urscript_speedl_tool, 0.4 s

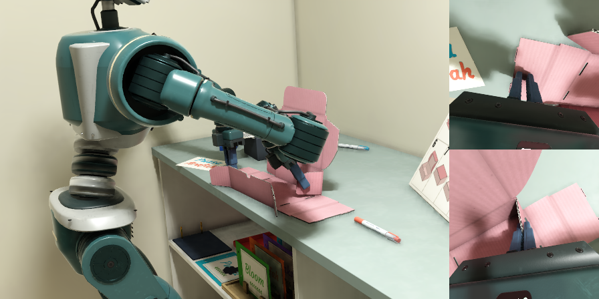R 161 497 1519, 46 88 6, 20 -4 -98, 2. L -19 523 1781, 5 100 -8, 48 -10 -87, 11. Base. Camera 1338, -2 25 97, 100 8 0

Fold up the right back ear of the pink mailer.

speedl(in_tool([0.004, 0.032, 0.002, 0.39, 0.02, -0.58]), a=5) # right
rq_move(215) # right
speedl(in_tool([0.000, 0.000, 0.000, 0.00, 0.00, 0.00]), a=5) # left
rq_move(231) # left
set_base([0.000, 0.000, 0.000])
